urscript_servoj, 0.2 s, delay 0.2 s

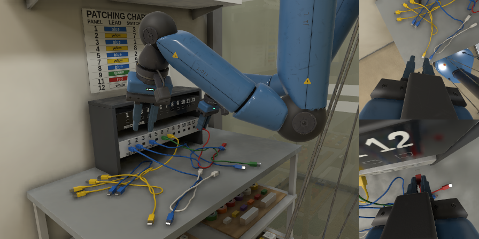R joints -5 16 77 -2 -69 6, 628 -175 106, 42 0 -91, -1 -100 0, 14. L joints 33 -8 136 17 -111 -61, 385 339 265, 39 -8 -92, -57 -81 -17, 24. Torso joints 800. Base. Camera -139 761 437, 67 -70 -24, -73 -69 -4
servoj([-0.0910, 0.2831, 1.3498, -0.0427, -1.2007, 0.1057]) # right
rq_move(218) # right
servoj([0.5751, -0.1324, 2.3813, 0.3013, -1.9315, -1.0666]) # left
rq_move(191) # left
set_torso([0.800])
set_base([0.000, 0.000, 0.0000])

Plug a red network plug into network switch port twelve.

servoj([-0.0873, 0.3474, 1.2604, -0.0388, -1.1869, 0.0899]) # right
rq_move(255) # right
servoj([0.5745, -0.1314, 2.3797, 0.3010, -1.9313, -1.0663]) # left
set_base([0.000, 0.000, 0.0001])
